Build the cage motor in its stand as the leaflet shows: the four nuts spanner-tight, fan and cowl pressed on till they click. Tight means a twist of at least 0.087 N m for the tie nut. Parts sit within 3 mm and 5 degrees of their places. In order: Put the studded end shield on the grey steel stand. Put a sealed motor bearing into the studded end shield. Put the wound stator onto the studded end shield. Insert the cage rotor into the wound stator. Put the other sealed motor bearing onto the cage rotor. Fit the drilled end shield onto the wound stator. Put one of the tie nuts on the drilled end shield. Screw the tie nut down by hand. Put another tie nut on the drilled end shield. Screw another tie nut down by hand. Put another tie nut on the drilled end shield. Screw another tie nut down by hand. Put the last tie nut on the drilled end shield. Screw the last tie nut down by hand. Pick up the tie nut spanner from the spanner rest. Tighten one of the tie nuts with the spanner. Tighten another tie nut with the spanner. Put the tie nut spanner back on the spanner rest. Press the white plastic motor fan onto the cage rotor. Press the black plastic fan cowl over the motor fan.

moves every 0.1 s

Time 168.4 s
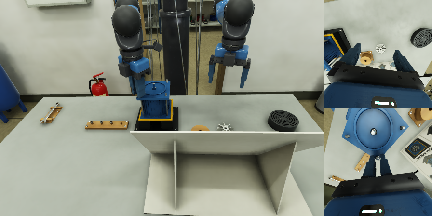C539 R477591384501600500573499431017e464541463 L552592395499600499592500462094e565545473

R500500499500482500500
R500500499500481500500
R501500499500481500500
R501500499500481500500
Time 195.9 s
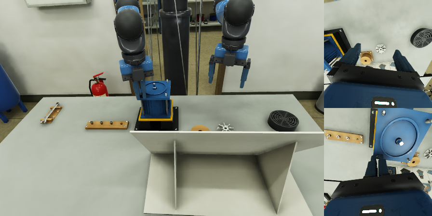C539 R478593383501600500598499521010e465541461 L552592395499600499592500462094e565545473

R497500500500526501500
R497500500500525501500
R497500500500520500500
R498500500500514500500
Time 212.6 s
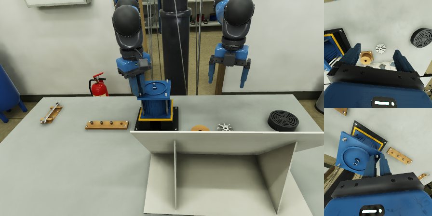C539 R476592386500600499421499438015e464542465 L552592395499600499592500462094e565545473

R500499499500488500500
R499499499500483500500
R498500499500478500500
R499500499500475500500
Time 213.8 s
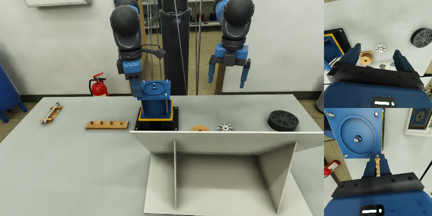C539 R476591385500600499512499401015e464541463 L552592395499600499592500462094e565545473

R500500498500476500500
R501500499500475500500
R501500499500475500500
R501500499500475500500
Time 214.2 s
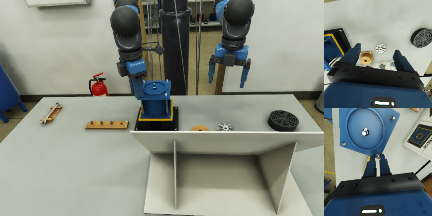C539 R476592384500600500548499412015e464541463 L552592395499600499592500462094e565545473

R501499499500475500500
R501499499500475500500
R501500499500475500500
R502500499500476500500
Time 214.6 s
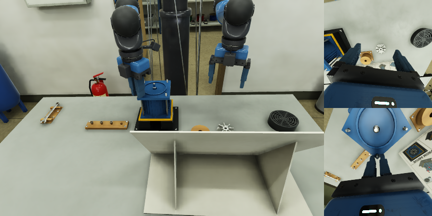C539 R476592383501600500580499440015e464541462 L552592395499600499592500462094e565545473

R502500499500476500500
R502500499500475500500
R501500500500475500500
R501499500500475500500
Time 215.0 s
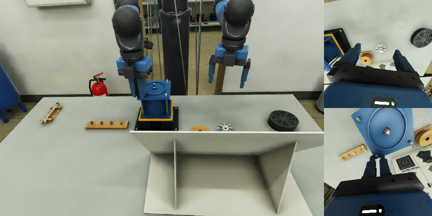C539 R477592383501600500597499475015e465541462 L552592395499600499592500462094e565545473

R501499500500475500500
R502500500500475500500
R503500500500476500500
R502499500500476500500
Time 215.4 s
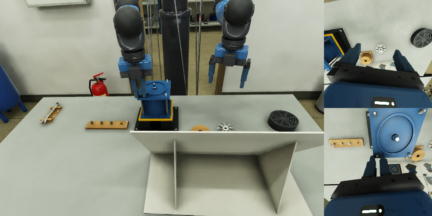C539 R478592383501600500599499513015e465541461 L552592395499600499592500462094e565545473

R501499501500475500500
R501499501500475500500
R502499501500476500500
R502499501500480500500
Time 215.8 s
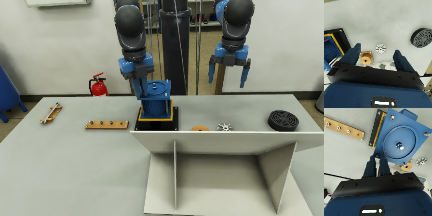C539 R479591383501600501588499548015e465541462 L552592395499600499592500462094e565545473

R502500501500486500500
R501502501500492500500
R500503500500496500500
R500504500
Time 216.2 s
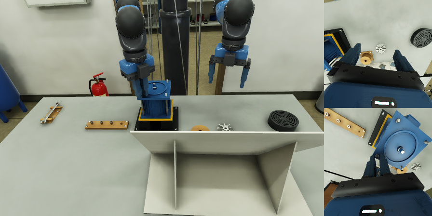C539 R479592384500600501582499558015e465541462 L552592395499600499592500462094e565545473

R500504500
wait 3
R500500501500500500497
R500500501500500500496
hold
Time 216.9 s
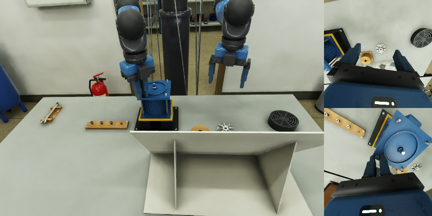C539 R479593384500600501582499558015e465541462 L552592395499600499592500462094e565545473

hold
R500500500500500500497
hold
hold
hold
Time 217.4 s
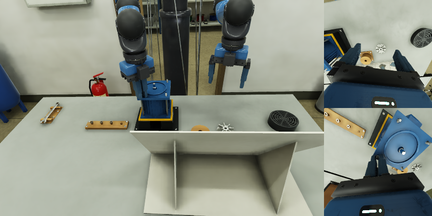C539 R479593384500600501582499558010e465541462 L552592395499600499592500462094e565545473

hold
R501500500500500500496
R501500500500500500509
hold
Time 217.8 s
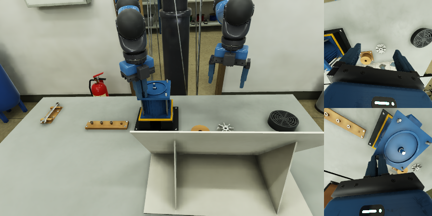C539 R479593384500600501582499558009e465541462 L552592395499600499592500462094e565545473

hold
hold
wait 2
R500499500500505500500
R500499500500511500500
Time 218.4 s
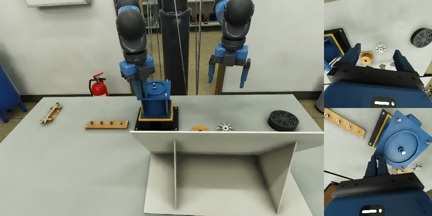C539 R479593384500600501583500555010e465541462 L552592395499600499592500462094e565545473

R499499499500516499500
R499499499500520499500
R499499499499522500500
R498499499499523500500
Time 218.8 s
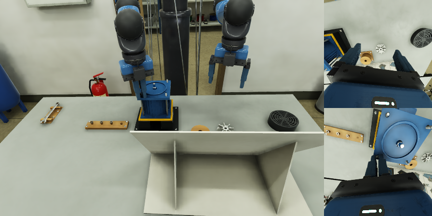C539 R478593383501600501594499533010e465541462 L552592395499600499592500462094e565545473

R499499499500523500500
R499499499500523500500
R499499499500522500500
R499499499500522500500
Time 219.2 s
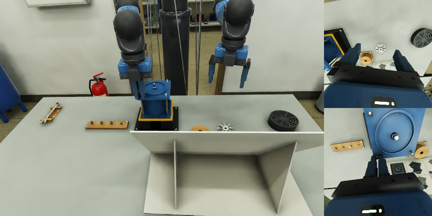C539 R478593383501600500600499494010e465541462 L552592395499600499592500462094e565545473

R499499500500522500500
R499499500500523500500
R499500500500523500500
R500500499499522500500
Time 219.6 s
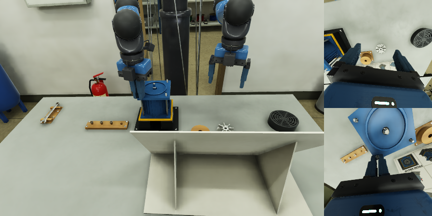C539 R477593383501600500592500460010e464541462 L552592395499600499592500462094e565545473

R499499500499522500500
R499499500500523500500
R499499500500523500500
R500499500500521500500
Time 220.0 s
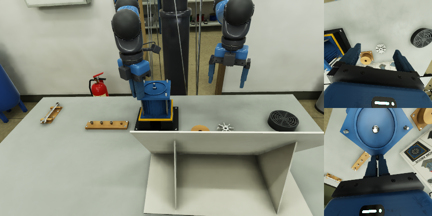C539 R476593384500600500573500431010e464541462 L552592395499600499592500462094e565545473

R500499500499517500500
R500499499499513500500
R500499499500507500500
hold
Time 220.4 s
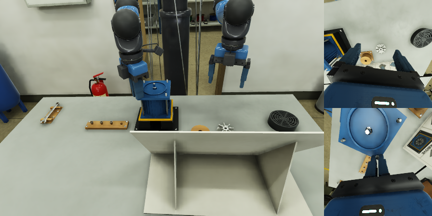C539 R476593384500600500558500418010e464541462 L552592395499600499592500462094e565545473

hold
R501499499499504500500
R501499499499510500500
R500499500499516499500
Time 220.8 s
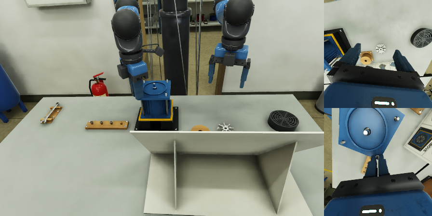C539 R476593384500600500551500414010e464541463 L552592395499600499592500462094e565545473

R500499501500520499500
R500500501500522500500
R500500501500522500500
R500499501499522500500
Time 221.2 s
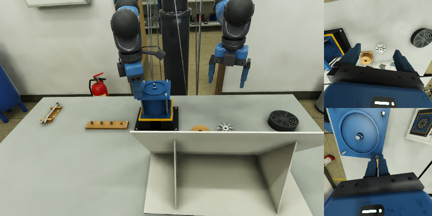C539 R476593385500600500525500403010e464541463 L552592395499600499592500462094e565545473

R500499501500523500500
R500499502500523500500
R500500502500522500500
R500500502500522500500
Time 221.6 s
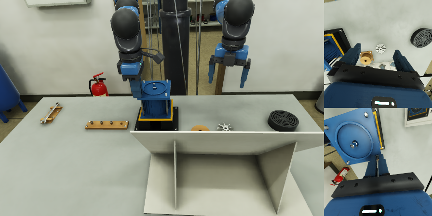C539 R475593385500600499486500401010e464542464 L552592395499600499592500462094e565545473

R501500502500522500500
R501500502500523500500
R501500501500523500500
R501500501500522500500
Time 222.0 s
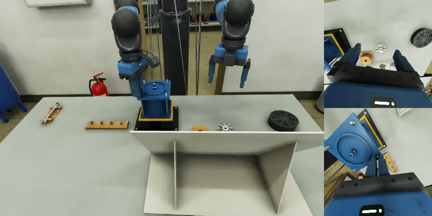C539 R476593386500600499456499410010e464542465 L552592395499600499592500462094e565545473

R501500501500522500500
R502500501500522500500
R502500500500522500500
R502500500500518500500
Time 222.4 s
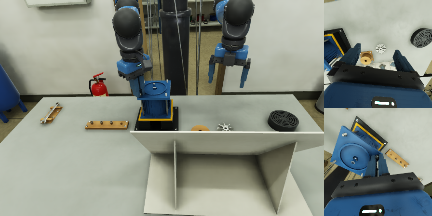C539 R476593387499600500426499433010e464542465 L552592395499600499592500462094e565545473

R501500500500512500500
R501500499500506500500
hold
hold
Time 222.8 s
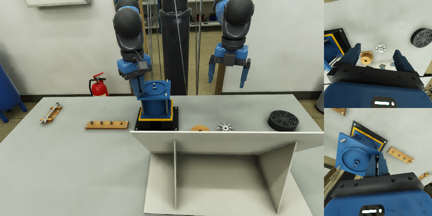C539 R476593387499600500418499442010e464542465 L552592395499600499592500462094e565545473

R501500499499500500514
R501500499499500500505
hold
hold
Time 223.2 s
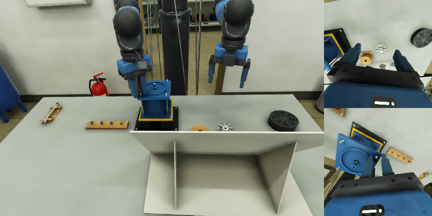C539 R476593386499600499418499443023e464542465 L552592395499600499592500462094e565545473

R502500501501499499497
hold
R502500501500500500500
R502500501500500500496
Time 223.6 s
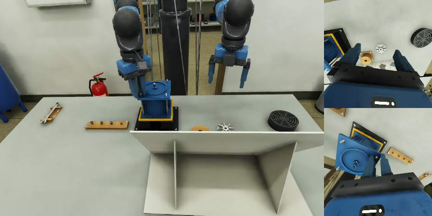C539 R476593386499600500418499443020e464542465 L552592395499600499592500462094e565545473

hold
R501499501
R501497501
R500495501500498500497
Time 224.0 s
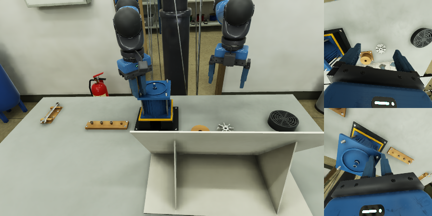C539 R477593386499600500418499442016e464542465 L552592395499600499592500462094e565545473

R500495501500495500500
R499497501500492500500
R499499500500488499500
R499500499500482499500
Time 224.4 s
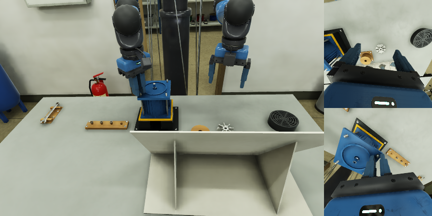C539 R476592387500600500428500430016e464542465 L552592395499600499592500462094e565545473

R498500499500477500500
R498499499500475500500
R499499499500475500500
R500499499500475500500
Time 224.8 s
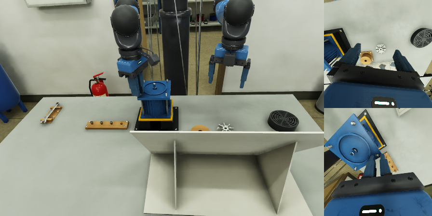C539 R476592386500600499460500409016e464542465 L552592395499600499592500462094e565545473

R500499498500476500500
R500499498500476500500
R500499498500475500500
R500500498500475500500
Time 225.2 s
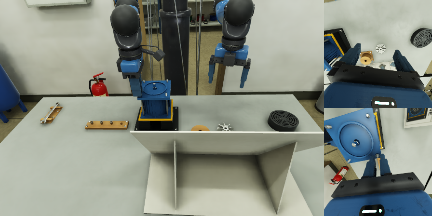C539 R476591385500600500492500400016e464542464 L552592395499600499592500462094e565545473

R500500498500475500500
R500499499500475500500
R500499499500475500500
R500500498500475500500
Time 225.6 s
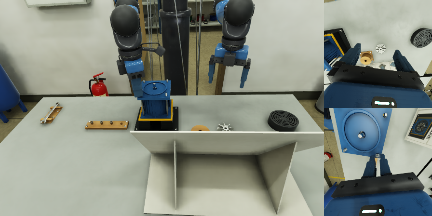C539 R476591384500600500535500406016e464541463 L552592395499600499592500462094e565545473

R501500498500477500500
R501500499500486500500
hold
hold
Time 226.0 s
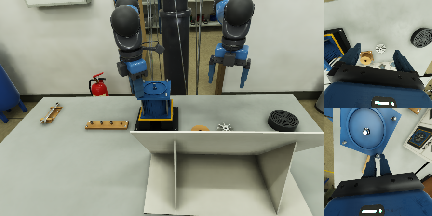C539 R476591384500600500551500414016e464541462 L552592395499600499592500462094e565545473

R500500500500490500500
R501500500500479500500
R501500499500475500500
R501500499500475500500
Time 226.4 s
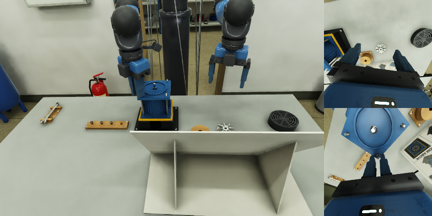C539 R476591384500600500571500429016e464541462 L552592395499600499592500462094e565545473

R501500499500475500500
R502499499500475500500
R502499499500475500500
R501500499500476500500
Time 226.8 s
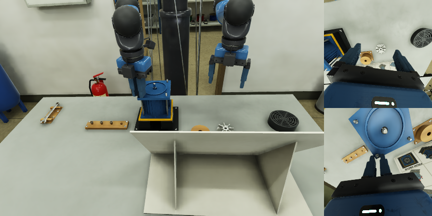C539 R477591383500600500594500466016e465541462 L552592395499600499592500462094e565545473

R501500499500476500500
R502500499500475500500
R502500500500475500500
R501500501500475500500
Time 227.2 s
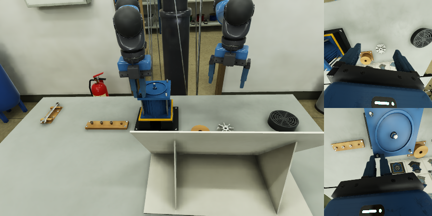C539 R478592383500600500600500504016e465541461 L552592395499600499592500462094e565545473

R501500501500475500500
R502499500500475500500
R502499501500475500500
R502500501500476500500
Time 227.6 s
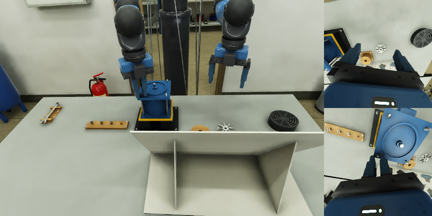C539 R478592383500600500591500541016e465541461 L552592395499600499592500462094e565545473

R501500501500481500500
R501500501500486500500
R501501501500492500500
R500503500500496500500
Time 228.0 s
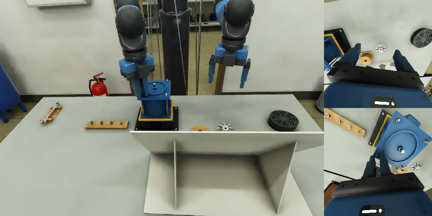C539 R479592384500600500582500557016e465541462 L552592395499600499592500462094e565545473

R500504500
R500504500
hold
hold
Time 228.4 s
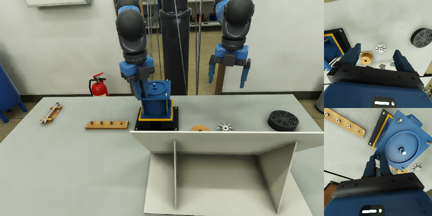C539 R479593383500600501582499558016e465541462 L552592395499600499592500462094e565545473

hold
R500500500500500500497
R500500500500500500496
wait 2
R500499500500500500497
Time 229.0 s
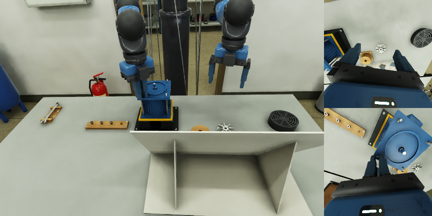C539 R479593383500600501582499558012e465541462 L552592395499600499592500462094e565545473

hold
hold
hold
hold
R499499500500500500496
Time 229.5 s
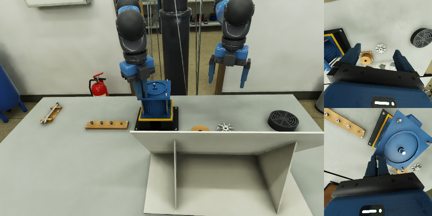C539 R479593384500600501582499558010e465541462 L552592395499600499592500462094e565545473

hold
hold
R499499500499505500509
R499499499499511500500
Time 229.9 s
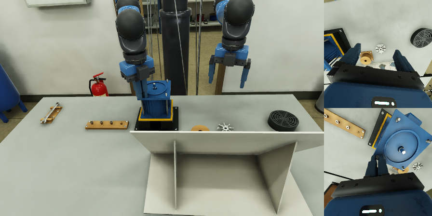C539 R479593383501600500585499553009e465541462 L552592395499600499592500462094e565545473

R498499499500516500500
R498499499500520500500
R498499499500522500500
R498499499500523501509
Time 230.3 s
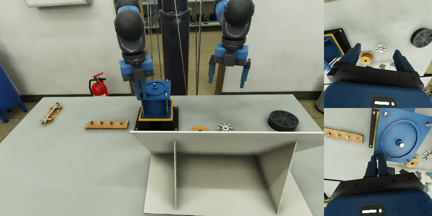C539 R478593383501600500597499525010e465541462 L552592395499600499592500462094e565545473

R498499499500523501500
R499500500500523500500
R498500500500522500500
R498500499500522500500
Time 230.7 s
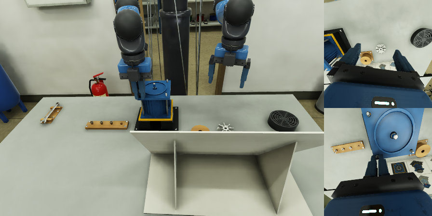C539 R478594383501600500600499490010e465541461 L552592395499600499592500462094e565545473

R498499499500523500500
R498499499499523500500
R498499500499522500500
R498499500500522500500
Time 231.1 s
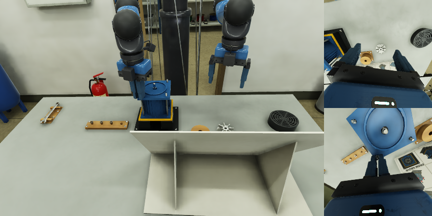C539 R477594383501600500590499457010e464541462 L552592395499600499592500462094e565545473

R498499500500522500500
R498499501500522500500
R498499501499523501500
R498499501500522501500
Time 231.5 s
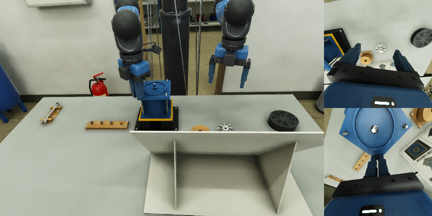C539 R476594384500600500570499428010e464541462 L552592395499600499592500462094e565545473

R499499501500517500500
R499499501500512500500
R499499501500507500500
hold
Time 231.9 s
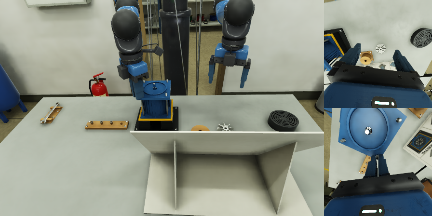C539 R476594384500600500558500418010e464541463 L552592395499600499592500462094e565545473

hold
R499498501500504500500
R499498501500510500500
R500498501500516500500
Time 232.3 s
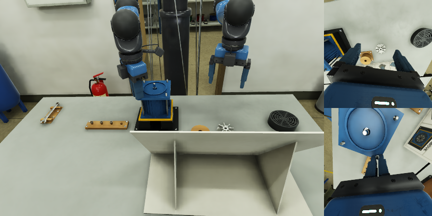C539 R476594384501600500548500412010e464541463 L552592395499600499592500462094e565545473

R500498501500520500500
R500498502500522500500
R500498502500523500500
R500498502500523500500
